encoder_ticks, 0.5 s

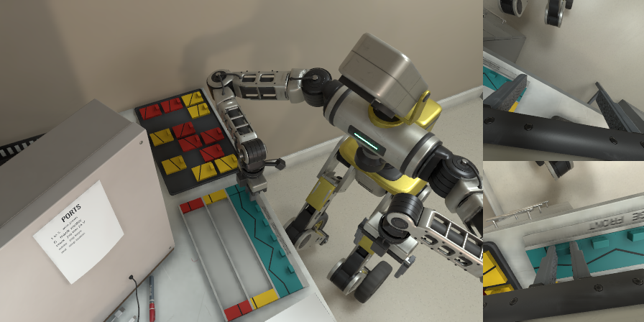R joints 67 59 -75 130 77 -93 89, 330 -206 31, 1 0 -100, 33 94 0, 21. L joints 102 60 -76 130 -69 104 -106, 309 209 197, 0 0 -100, 0 100 0, 110. Torso joints 294. Base. Camera 872 308 1176, -42 -44 -80, -72 69 1
2810,2723,1189,3531,2924,989,3057,21,3208,2727,1182,3525,1259,3234,836,110,294,0,0,2048

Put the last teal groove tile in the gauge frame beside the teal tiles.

2808,2726,1189,3533,2923,992,3053,38,3209,2727,1182,3525,1259,3234,837,110,294,0,0,2048
